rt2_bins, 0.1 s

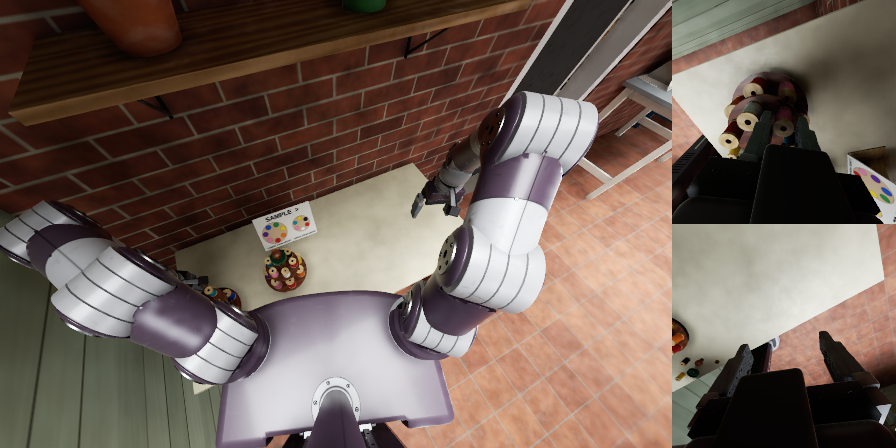R 386 -339 1132, 0 0 -100, 0 -100 0, 94. L 247 446 939, 0 0 -100, 99 -15 0, 35. Base. Camera 9 -6 1745, 51 -5 -86, -10 -100 0

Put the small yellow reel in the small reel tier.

0 128 128 128 128 128 128 0 128 128 128 128 128 128 159 128 128 128
